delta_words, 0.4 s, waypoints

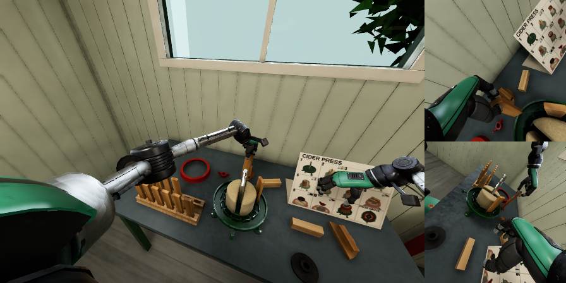R 465 500 324, 0 100 0, -86 0 51, 65, tips 15 6 124, 21 87 126, 4 87 126, -13 87 122, -27 89 109. L 187 484 546, 0 100 -2, -67 -1 -74, 9, tips 15 -34 124, 24 -57 126, 7 -58 125, -10 -43 56, -22 -42 51. Base. Camera 771, 0 58 81, 100 0 0

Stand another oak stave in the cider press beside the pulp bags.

R near 1 tipaway 0 close 1t500500500m500500500r500501500l500500500 L right 39 down 9 near 42 cw 4 close 9t504479492i497512496m499508496r500500500l501501501 B500500500
